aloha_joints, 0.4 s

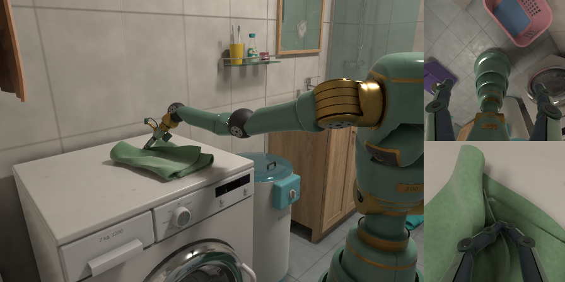R joints -52 43 132 33 53 -63 46, -222 -705 880, 13 -69 -71, -98 -18 0, 0, tips 0 4 94, 0 6 99. L joints 100 18 -69 102 -82 111 -4, 358 -4 1022, 0 0 -100, 0 -100 0, 83, tips 0 50 96, 0 -49 97. Torso joints 312. Camera 711 -394 1204, -95 -8 -30, -7 100 -3
[1.743, 0.315, -1.204, 1.773, -1.427, 1.935, -0.075, 1.00, 0.000, 0.050, 0.096, 0.000, -0.049, 0.097, -0.900, 0.755, 2.297, 0.582, 0.926, -1.105, 0.804, 0.00, 0.000, 0.004, 0.094, 0.000, 0.006, 0.099, 0.312]

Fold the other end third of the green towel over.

[1.743, 0.315, -1.204, 1.773, -1.427, 1.935, -0.075, 1.00, 0.000, 0.050, 0.096, 0.000, -0.049, 0.097, -0.907, 0.749, 2.314, 0.595, 0.929, -1.119, 0.864, 0.00, 0.000, 0.026, 0.073, 0.000, -0.033, 0.057, 0.312]
